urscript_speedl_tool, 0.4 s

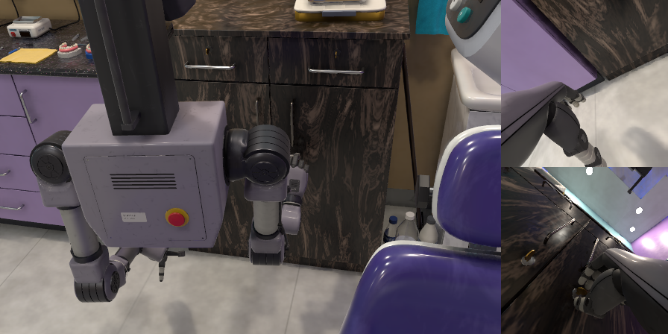R 94 929 1399, 25 0 97, 0 -100 0, 22, tips 15 28 124, 22 66 126, 5 65 125, -11 40 66, -27 38 59. L -397 1224 1232, -16 99 4, 19 7 -98, 96, tips 15 12 123, 26 -105 124, 5 -106 125, -16 -106 122, -40 -102 103. Base. Camera 1468, -4 56 83, 100 6 0

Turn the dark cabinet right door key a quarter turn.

speedl(in_tool([0.000, 0.000, 0.001, 0.00, 0.02, 0.00]), a=5) # right
rq_move(208) # right
set_thumb([0.002, 0.008, -0.003]) # right
set_index([0.000, -0.005, -0.003]) # right
set_middle([0.000, -0.005, -0.001]) # right
set_ring([0.000, 0.000, 0.000]) # right
set_little([0.000, 0.000, 0.000]) # right
speedl(in_tool([0.000, 0.000, 0.000, 0.00, 0.00, 0.00]), a=5) # left
rq_move(0) # left
set_thumb([0.000, 0.000, 0.000]) # left
set_index([0.000, 0.000, 0.000]) # left
set_middle([0.000, 0.000, 0.000]) # left
set_ring([0.000, 0.000, 0.000]) # left
set_little([0.000, 0.000, 0.000]) # left
set_base([0.000, 0.000, 0.000])
